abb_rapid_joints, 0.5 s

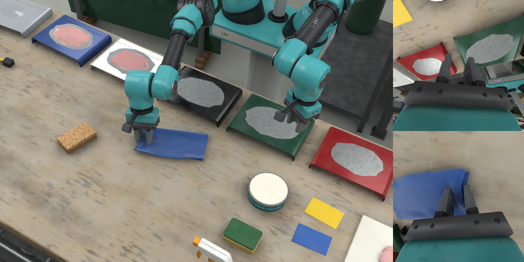R joints -12 77 26 -12 66 -5, 898 -85 900, 23 19 -95, 33 -94 -11, 24. L joints -2 41 69 -21 72 -22, 729 339 1056, 0 -1 -100, -51 -86 1, 30. Camera 1755 518 2131, -59 -29 -75, -48 87 4
T_ROB_R: MoveAbsJ [-12.1,77.0,26.1,-12.3,65.9,-4.6], vmax, fine, tool0;
T_ROB_R: g_MoveTo 23.8;
T_ROB_L: MoveAbsJ [-1.9,40.8,68.8,-20.7,72.4,-21.8], vmax, fine, tool0;
T_ROB_L: g_MoveTo 29.7;

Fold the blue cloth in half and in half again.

T_ROB_R: MoveAbsJ [-12.7,76.3,28.8,-12.6,64.1,-3.4], vmax, fine, tool0;
T_ROB_R: g_MoveTo 5.8;
